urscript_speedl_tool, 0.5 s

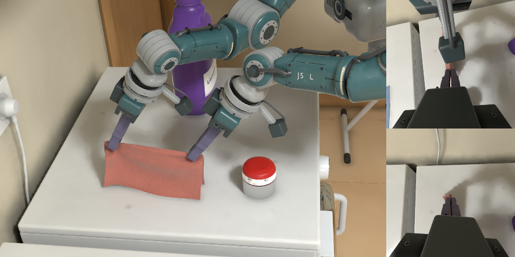R -202 649 906, -47 87 15, 30 0 95, 2. L -50 650 858, -55 82 17, 30 0 95, 3. Camera 749, -5 57 82, 100 8 0

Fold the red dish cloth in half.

speedl(in_tool([0.004, -0.019, -0.025, -0.16, 0.00, 0.29]), a=5) # right
rq_move(255) # right
speedl(in_tool([0.008, -0.072, -0.023, -0.19, 0.00, 0.28]), a=5) # left
rq_move(238) # left
